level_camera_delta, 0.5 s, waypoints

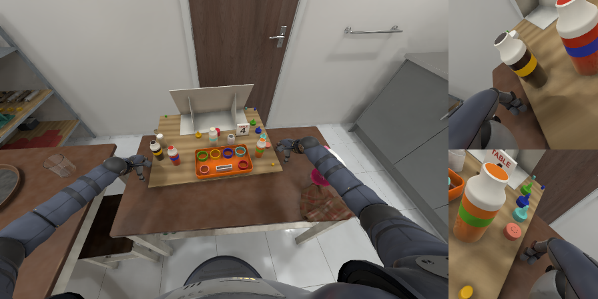R 300 673 518, 0 100 0, -14 0 99, 73, tips 15 5 124, 23 92 125, 6 94 125, -10 40 66, -21 39 60. L -384 675 422, 0 100 0, 14 0 -99, 74, tips 15 -3 125, 24 -90 125, 6 -94 125, -10 -41 66, -21 -39 59. Base. Camera 701, 0 77 64, 100 0 0

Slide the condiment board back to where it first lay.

R498513500500500500482t500509500i500490500m500490500r500500500l500500500 L502513500500500500484t500493500i500509500m500509500l500499499 B500500500
